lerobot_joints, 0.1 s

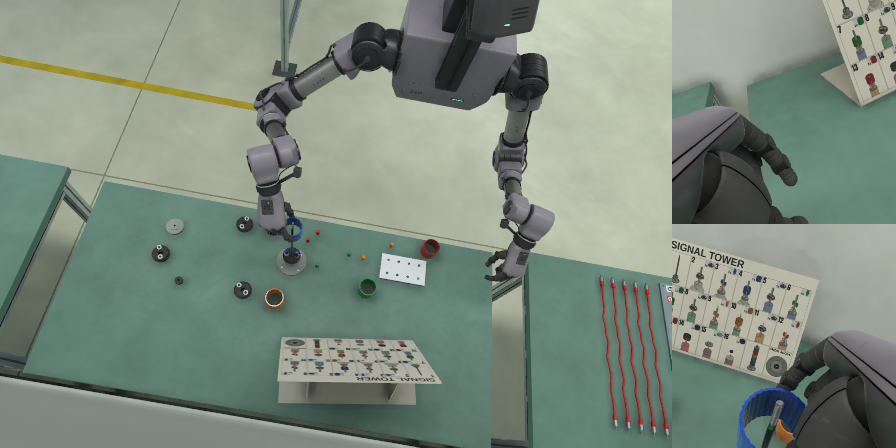R joints 13 48 119 61 -81 30, 501 -351 288, -6 37 -93, 100 5 -4, 35, tips 14 12 124, 23 78 126, 5 45 62, -12 43 55, -28 40 51. L joints 1 16 122 24 -83 23, 469 278 160, -1 -30 -95, -99 -10 4, 14, tips 15 -26 125, 22 -67 126, 5 -43 74, -11 -40 66, -27 -37 59. Torso joints 481. Base. Camera 996 -265 1452, -42 3 -91, -15 98 10
{"right_j1.pos": 13.1, "right_j2.pos": 47.7, "right_j3.pos": 119.2, "right_j4.pos": 61.0, "right_j5.pos": -81.2, "right_j6.pos": 30.3, "right_grip.pos": 36, "right_thumb_x.pos": 14.4, "right_thumb_y.pos": 11.8, "right_thumb_z.pos": 124.4, "right_index_x.pos": 23.2, "right_index_y.pos": 77.5, "right_index_z.pos": 126.0, "right_middle_x.pos": 5.0, "right_middle_y.pos": 45.3, "right_middle_z.pos": 62.4, "right_ring_x.pos": -11.8, "right_ring_y.pos": 43.1, "right_ring_z.pos": 55.4, "right_little_x.pos": -27.6, "right_little_y.pos": 39.7, "right_little_z.pos": 50.8, "left_j1.pos": 0.9, "left_j2.pos": 16.2, "left_j3.pos": 121.8, "left_j4.pos": 23.6, "left_j5.pos": -83.2, "left_j6.pos": 22.7, "left_grip.pos": 15, "left_thumb_x.pos": 15.2, "left_thumb_y.pos": -26.1, "left_thumb_z.pos": 124.5, "left_index_x.pos": 22.2, "left_index_y.pos": -67.0, "left_index_z.pos": 125.6, "left_middle_x.pos": 5.0, "left_middle_y.pos": -43.3, "left_middle_z.pos": 74.0, "left_ring_x.pos": -11.3, "left_ring_y.pos": -40.1, "left_ring_z.pos": 66.1, "left_little_x.pos": -27.0, "left_little_y.pos": -37.3, "left_little_z.pos": 59.0, "t1.pos": 480.9, "forward.pos": 0.0, "left.pos": 0.0, "turn_left.pos": 0.0}

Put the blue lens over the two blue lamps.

{"right_j1.pos": 8.6, "right_j2.pos": 43.0, "right_j3.pos": 115.8, "right_j4.pos": 56.2, "right_j5.pos": -77.1, "right_j6.pos": 25.0, "right_grip.pos": 20, "right_thumb_x.pos": 17.4, "right_thumb_y.pos": 30.7, "right_thumb_z.pos": 122.4, "right_index_x.pos": 22.2, "right_index_y.pos": 60.0, "right_index_z.pos": 122.7, "right_middle_x.pos": 5.0, "right_middle_y.pos": 44.4, "right_middle_z.pos": 63.0, "right_ring_x.pos": -11.6, "right_ring_y.pos": 42.7, "right_ring_z.pos": 55.6, "right_little_x.pos": -27.4, "right_little_y.pos": 39.7, "right_little_z.pos": 50.8, "left_j1.pos": 0.9, "left_j2.pos": 16.2, "left_j3.pos": 121.8, "left_j4.pos": 23.6, "left_j5.pos": -83.2, "left_j6.pos": 22.7, "left_grip.pos": 15, "left_thumb_x.pos": 15.3, "left_thumb_y.pos": -26.1, "left_thumb_z.pos": 124.6, "left_index_x.pos": 22.5, "left_index_y.pos": -67.1, "left_index_z.pos": 125.6, "left_middle_x.pos": 5.0, "left_middle_y.pos": -43.3, "left_middle_z.pos": 74.1, "left_ring_x.pos": -11.4, "left_ring_y.pos": -40.4, "left_ring_z.pos": 66.1, "left_little_x.pos": -27.3, "left_little_y.pos": -37.2, "left_little_z.pos": 59.1, "t1.pos": 480.9, "forward.pos": 0.0, "left.pos": 0.1, "turn_left.pos": 0.0}
